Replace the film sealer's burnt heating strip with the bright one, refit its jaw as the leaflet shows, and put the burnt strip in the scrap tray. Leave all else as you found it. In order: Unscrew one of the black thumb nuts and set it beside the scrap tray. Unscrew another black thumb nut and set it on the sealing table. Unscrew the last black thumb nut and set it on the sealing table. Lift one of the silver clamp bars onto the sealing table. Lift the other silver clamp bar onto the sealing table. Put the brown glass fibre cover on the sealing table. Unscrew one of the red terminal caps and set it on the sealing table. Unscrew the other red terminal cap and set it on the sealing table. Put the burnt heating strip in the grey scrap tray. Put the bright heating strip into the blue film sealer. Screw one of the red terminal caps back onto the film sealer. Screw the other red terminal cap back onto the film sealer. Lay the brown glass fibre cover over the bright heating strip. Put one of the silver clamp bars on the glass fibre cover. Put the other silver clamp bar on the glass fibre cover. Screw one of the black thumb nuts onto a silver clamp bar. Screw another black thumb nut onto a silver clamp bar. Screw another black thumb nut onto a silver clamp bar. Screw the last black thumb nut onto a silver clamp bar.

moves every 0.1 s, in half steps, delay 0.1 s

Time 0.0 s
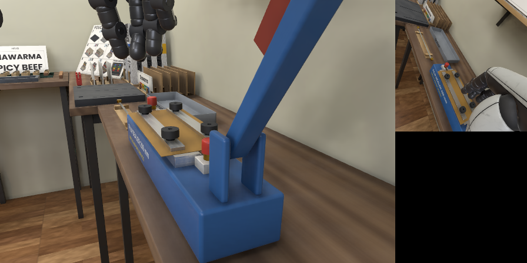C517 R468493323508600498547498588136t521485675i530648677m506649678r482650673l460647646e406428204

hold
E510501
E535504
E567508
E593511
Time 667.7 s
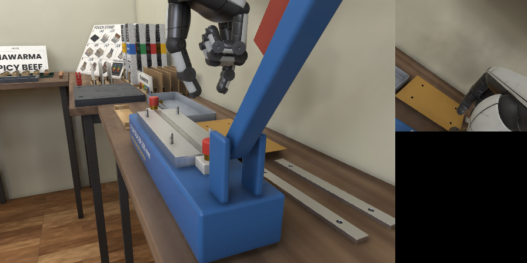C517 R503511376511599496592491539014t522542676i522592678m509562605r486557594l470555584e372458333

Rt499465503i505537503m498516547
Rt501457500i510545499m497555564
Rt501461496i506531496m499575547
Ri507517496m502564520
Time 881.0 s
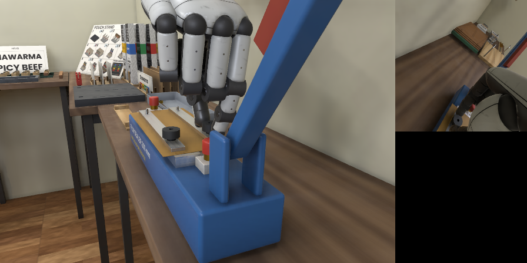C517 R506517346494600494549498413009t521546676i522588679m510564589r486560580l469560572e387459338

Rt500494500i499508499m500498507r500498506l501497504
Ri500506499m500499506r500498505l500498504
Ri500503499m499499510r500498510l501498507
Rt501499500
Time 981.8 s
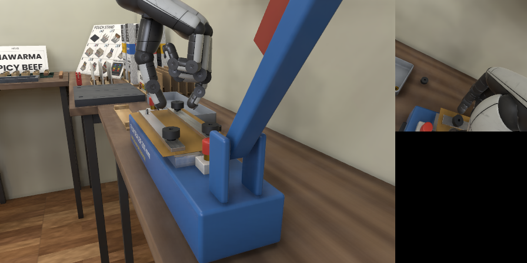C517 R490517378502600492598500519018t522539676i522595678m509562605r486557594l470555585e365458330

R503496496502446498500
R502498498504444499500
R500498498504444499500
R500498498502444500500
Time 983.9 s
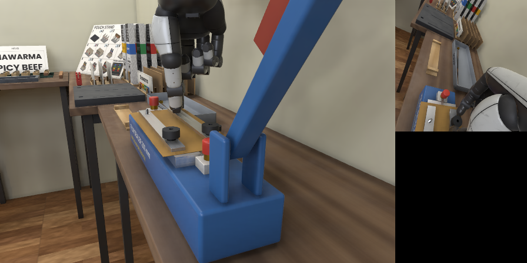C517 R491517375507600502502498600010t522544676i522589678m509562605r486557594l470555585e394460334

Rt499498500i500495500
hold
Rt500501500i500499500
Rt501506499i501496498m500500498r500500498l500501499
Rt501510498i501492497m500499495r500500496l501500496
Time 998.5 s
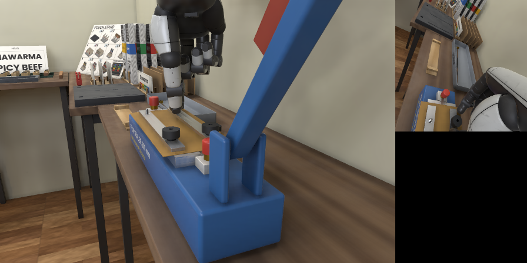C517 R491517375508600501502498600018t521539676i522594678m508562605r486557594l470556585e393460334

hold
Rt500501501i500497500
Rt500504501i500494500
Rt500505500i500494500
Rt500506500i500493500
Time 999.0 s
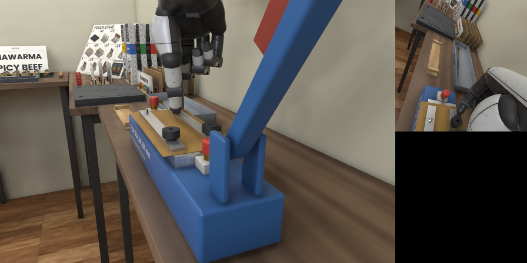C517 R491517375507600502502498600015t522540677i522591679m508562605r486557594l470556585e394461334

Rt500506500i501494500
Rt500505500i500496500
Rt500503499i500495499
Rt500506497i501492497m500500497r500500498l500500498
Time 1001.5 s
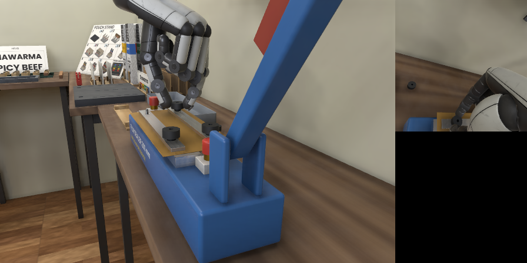C517 R491517378500600494598498481006t520547676i523585678m509564589r486561579l468559572e367458330

R500500502498586502500
R500500502498590502500
R500500502497576504500
R500500502497552504500
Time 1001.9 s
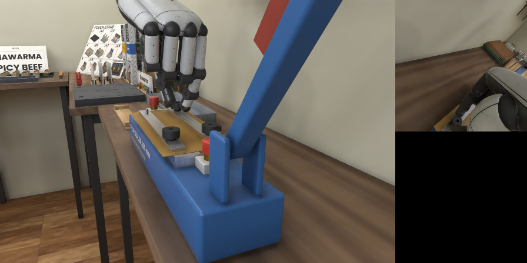C517 R493517378497600495568498427006t521547676i523585678m509564589r486561579l468559572e380458338

R500500502497528504500
hold
hold
R498500500t503508498i501490497
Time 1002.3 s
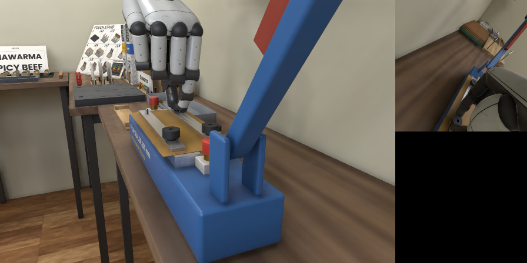C517 R493517378495600495548498412006t521547676i523585678m509564589r486561579l468559572e387460344

Rt501504499i500495499
Rt499500500i500501500
Rt500499500
Rt500498500i500501500
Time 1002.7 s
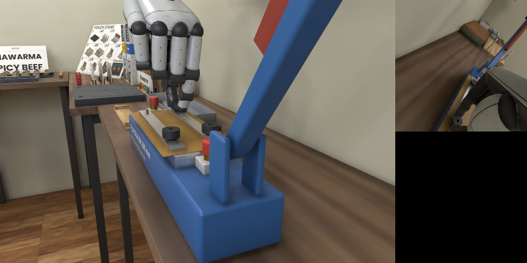C517 R493517378494600495548498412008t521546677i522587679m509564589r486561579l468559572e387460344

Rt501498500i500501500
Rt501497500i500503500
Rt500494500i499508499m500500503r500497504l500499502
Ri499507499m500498510r500497509l501497508
Ri499504500m500499507r500497509l501498505
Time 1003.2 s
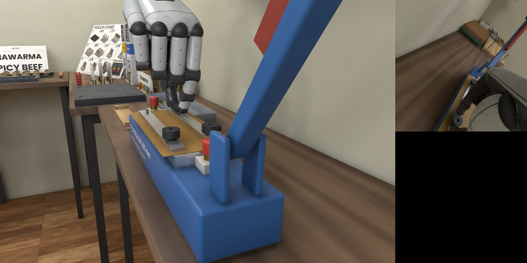C517 R493517378494600495548498412014t521542677i522591678m509563590r486560580l468559573e388460344

Rm500497507r500499503l502497505
Ri500499500m499498505r500500503l501498504
Rm499499505r500500503
R498498498500486500500
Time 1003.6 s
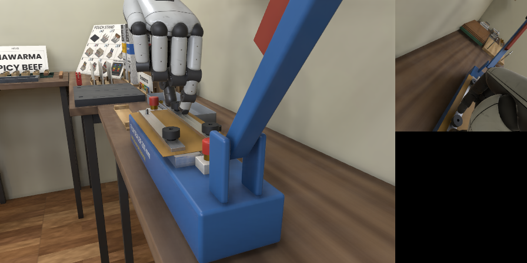C517 R493517378494600495548498412017t521539676i522595678m509560600r486557589l470555581e388460344

R498498498500466500500m500501502r500500503l501501502
R498496498500442498500m500501502
R498498498502420498500m500501502l500501502
R498496498502412498500m500501502r500500501
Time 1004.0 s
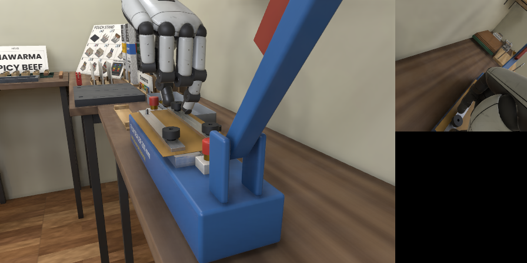C517 R493517379495600493568498427018t521539677i522595678m509560603r486557593l470555584e381458339

R498496498502414498500m500501502
R498496498503418496500m500501501
R498496498503428496500
R500496498503440496500
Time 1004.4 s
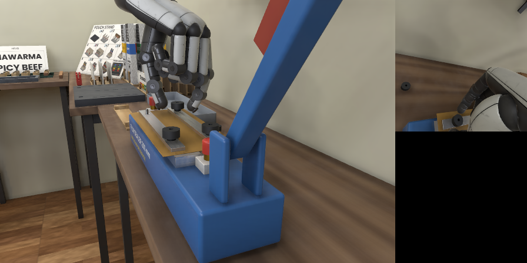C517 R491517378499600491598500483018t521539677i522595678m509561605r486557594l470556585e368458331

R501498496505444497500
R501498496504444499500
R501496496502446498500
R500496498502448498500
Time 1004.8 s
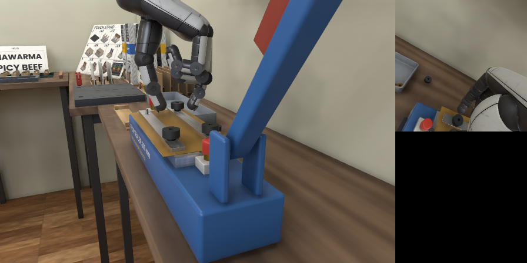C517 R490517378503600493596499527018t521539677i522595678m509561605r486557594l470556585e364458330

R500498498504446499500
R500498498504444499500
R500498498502444500500
R500498500502442500500
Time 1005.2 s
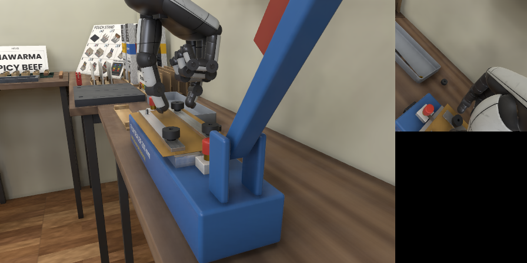C517 R490517377506600495578498563018t521539677i522595678m509561605r486557594l470556585e368458332

R500500500502438502500
R502500498502432502500
R502498498502428502500
R500500498502434502500
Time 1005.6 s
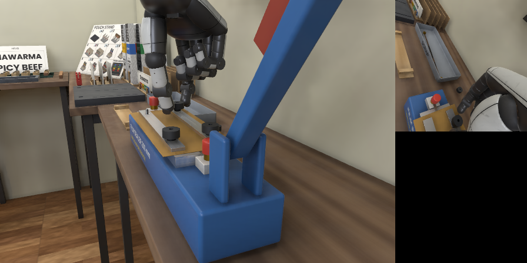C517 R490517376508600498541498591018t521539677i522595678m509561605r486557594l470556585e380458333

R498500498502446502500
R498500498499466504500
R500500500499488504500
hold
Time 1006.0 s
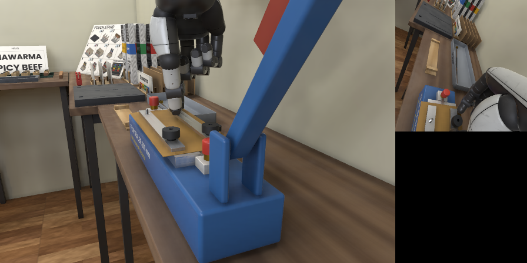C517 R490517375509600502504498600018t521539677i522595678m509561605r486557594l470556585e393460334

hold
Rt500501500i499498500
Rt501505500i500495500
Rt500505500i500495500
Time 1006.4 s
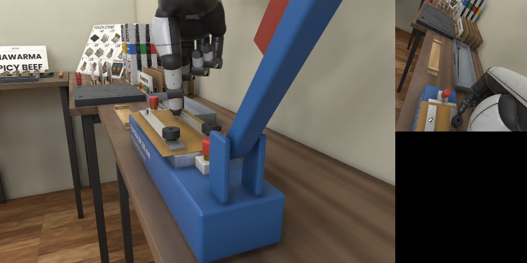C517 R491517375507600502502498600017t521539676i521594678m509561605r486557594l470556585e394461334

Rt500504500i500494500
Rt500504500i501493499
Rt500504500i501492499
Rt500504500i501492499
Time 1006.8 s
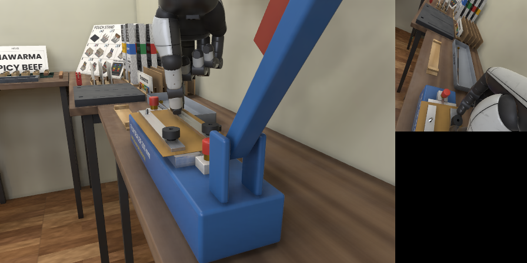C517 R491517375507600502502498600010t522545677i521591679m509561605r486557594l470556585e394461334

Rt500499500i501492499
Ri502491499
R496498497500516500500i502490499
R494498497500536500500i502490499
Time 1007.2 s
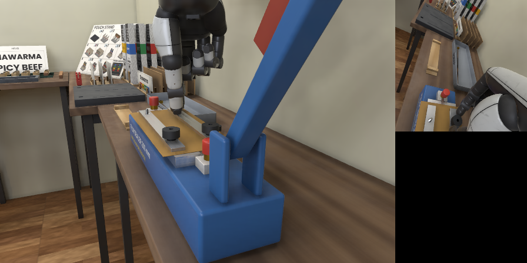C517 R491517375507600502504498600009t522544677i522588680m509562605r486557594l470556585e394461334

R494498497500554500500i501489499
R496498497500568498500t500504499i501491497l500500499
R498498498498572498500t500508498i501489496m500500496r500501497l500500497
R499498496498568498500t501511497i502487495m500499495r500500496l501501496
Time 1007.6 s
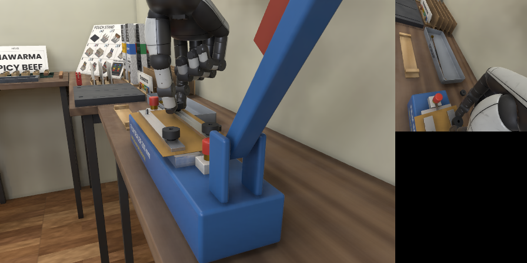C517 R490517376506600499545499589006t521545676i522584680m509562605r486557594l470556584e382458333

R499496496499560496500t502509498m500500495r500500496l501501496
R499496496499558496500m500500495r500500496l501501496
R499496496499558496500m500500496r500500496l501501497
R497496495498556498500m500500496r500501496l500501497
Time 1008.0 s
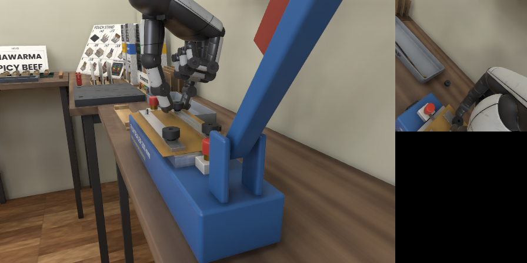C517 R490517377504600496577499564005t521547676i522584679m509562599r486557589l470557579e369458332

R497496495498554498500t501508498m500500496r500501496l500501497
R498498498498554498500m500500496r499501496l500501497
R498496498498554498500m500500496r499501496l500501497
R498496498498556500500m500501496l500501497
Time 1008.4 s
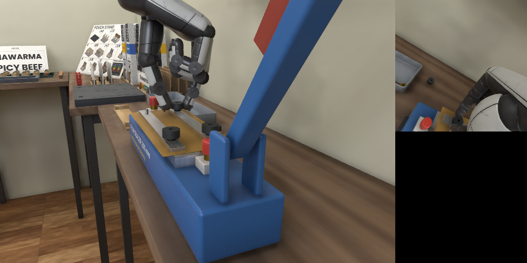C517 R491517378503600495597499523005t522547676i522585679m509562593r486558583l470558575e364458330

R498498498496558499500m500501497r500502498l500501498
R498498498496562499500
R498496498498570500500m500501498r500502499
R498498498498578500500
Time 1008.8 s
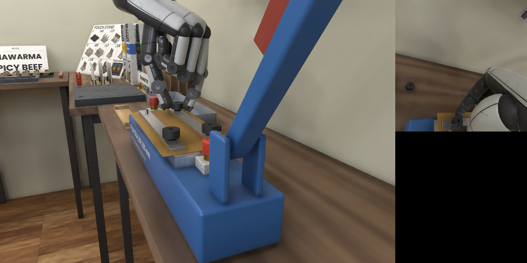C517 R491517378500600494597498478005t522547676i522584679m509563590r486560580l469560572e366458330

R498498498498586502500
R498496500498590502500
R498498500498576502500
R498498500497558504500
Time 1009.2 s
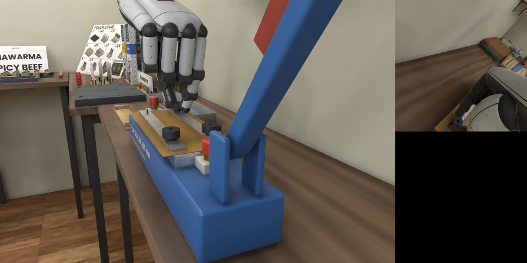C517 R493517378497600495566498425006t522547676i522584679m509564589r486561580l469560572e379458338

R498498500497534504500
hold
hold
Rt501507498i501490497
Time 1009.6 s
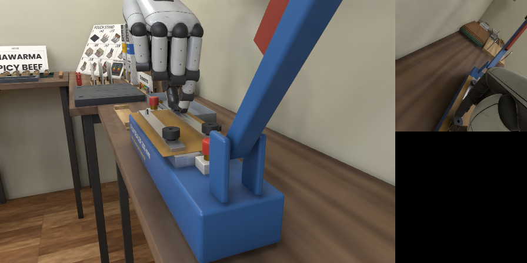C517 R493517378496600495548497413006t521546676i523584679m509564589r486561580l469560572e387460343

Rt500503499i500496499
Rt500499500i500501500
Rt500499500i500501500
Rt500498500i500502500
Rt500498500i500502500
Rt500495500i499505499m500499502r500499501l500499501
Rt500493500i498511499m500498507r500499502l501497504
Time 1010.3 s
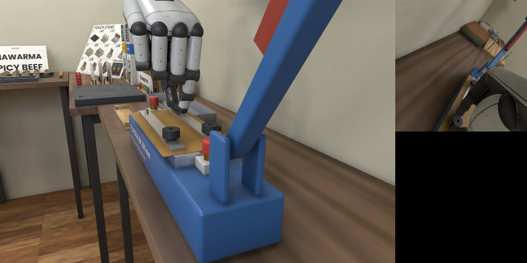C517 R493517378495600495549498413010t521544676i523587679m509564589r486561580l469560572e387460344

Rt500496500m500499506r500498509l501496506
Ri499503500m499499509r500500507l501498507
Ri500498500m499500506r500499504
Rm500501506r500500503l500500502
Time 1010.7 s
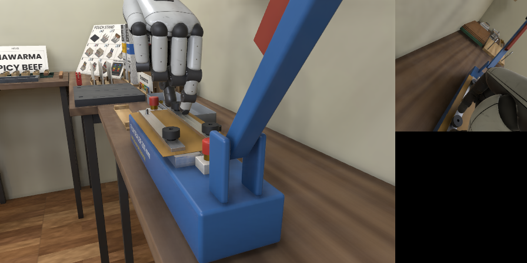C517 R493517378495600495549498413020t521538676i521597678m509562596r486558587l470556579e387460344

R498498498m500500503l500500502
R498498498500482500500m500500503r500500503l500500502
R498498498500460500500m500500503r499500503l501500503
R498498498500434500500m500500503
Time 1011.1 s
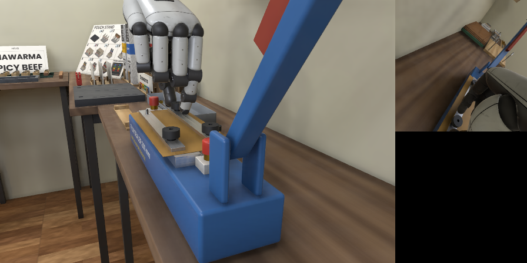C517 R493517378495600494553498415019t521538676i521595678m509562602r486558591l469556582e386459343

R498498498502416500500r500499502
R496496497502412498500l500500501
R496496497503414496500
R498496498503422496500
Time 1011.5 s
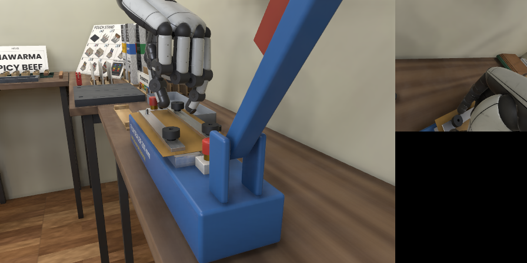C517 R492518378497600492590499457018t521538676i521595678m509561605r486557594l470556584e373458333

R498496498503434496500
R498496498502440498500
R498496498504442499500
R500496498504446499500
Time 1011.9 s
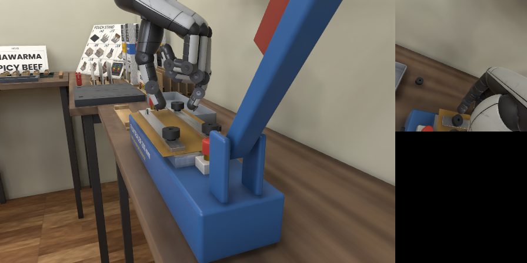C517 R490517378501600491600500509018t521538676i521595678m509561605r486557594l470556585e365458330

R501498496502448498500
R501498496502446498500
R500498498504446499500
R500498498504444499500
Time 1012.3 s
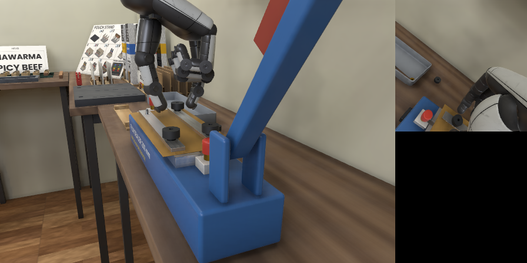C517 R490517377505600493588499548018t521538676i521595678m509561605r486557594l470556585e366458331

R500498498502442500500
R500498500502442500500
R500498500502438502500
R500498498502430502500
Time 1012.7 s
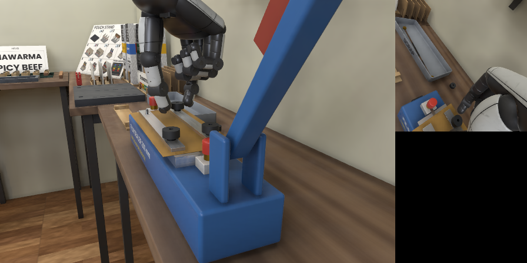C517 R490517376508600497560498580018t521538676i521595678m509561605r486557594l470556585e373458333

R500500498502430502500
R500500498502438502500
R500500498502450502500
R500500498500472502500
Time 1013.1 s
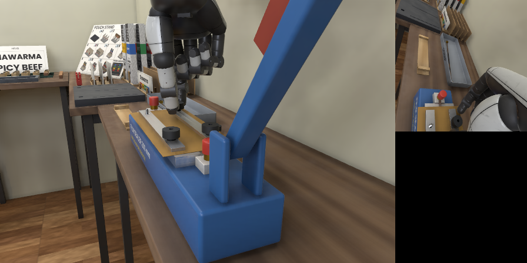C517 R490517375509600501515498599018t521538676i521595678m509561605r486557594l470556585e388459334

R500500500499490504500
hold
hold
Rt500503500i500496500
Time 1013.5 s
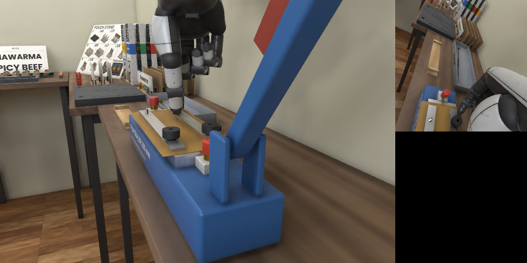C517 R491517375507600502501498600018t521538676i521595678m509561605r486557594l470556585e394461334

Rt500505500i500494500
Ri500494500
Rt501504500i501494500
Rt501504500i501494500
